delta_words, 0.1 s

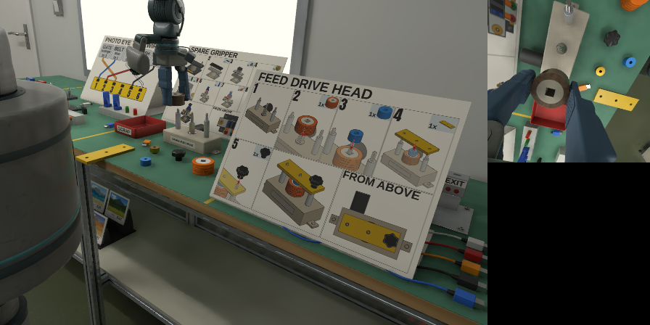R -206 233 1039, 1 100 0, -59 0 -81, 56. Base. Camera 364, 2 37 93, 100 -6 0

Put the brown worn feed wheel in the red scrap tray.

R left 31 down 1 away 16 tipaway 0 close 9 B500500500
